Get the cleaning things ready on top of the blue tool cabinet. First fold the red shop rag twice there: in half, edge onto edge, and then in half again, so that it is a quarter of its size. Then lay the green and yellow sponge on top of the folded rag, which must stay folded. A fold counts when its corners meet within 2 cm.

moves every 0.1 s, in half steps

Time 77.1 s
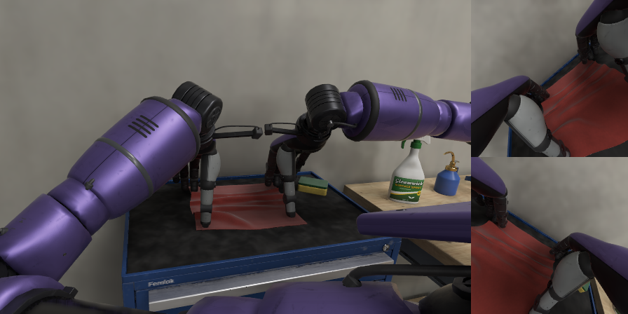C519 R539604462498600501484498599168t526481716i537682718m507683719r478684713l451681680e669536432 L480604444501600502517502401168t527514716i537320719m507317719r478316713l452323682e429576308

hold
R501502496t500498499 Lm500500501
Rt500499500
Rt500500501
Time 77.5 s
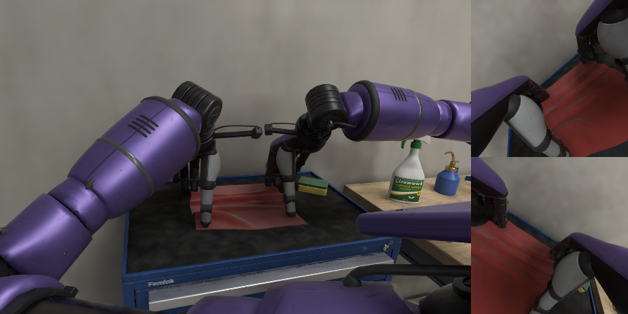C519 R539604462498600502484498599168t526480715i537682718m507683719r478684713l451681680e668536432 L480604444501600502517502401168t527514716i537320719m507317719r478316713l452323682e429576308

R501504496
hold
R502504495
hold
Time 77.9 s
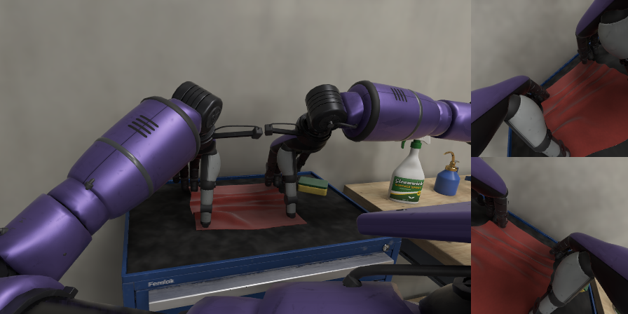C519 R539604462498600502484498599168t526481716i537682718m507684719r478684713l451681680e669536432 L480604444501600502517502401168t527514716i537320719m507317719r478316713l452323682e429576308

Rt501500500 Lm500500501
R501502496
Rt501501500
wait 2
R502504495t500499500m500497500
